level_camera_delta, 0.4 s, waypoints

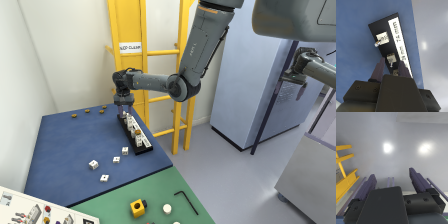R 665 341 822, 0 100 0, 64 0 -77, 94. L -214 466 764, 0 100 0, 100 0 -2, 40. Base. Camera 538, 2 50 87, 100 -3 0

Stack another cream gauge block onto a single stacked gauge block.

R500500500 L500433479500496500500 B500500500
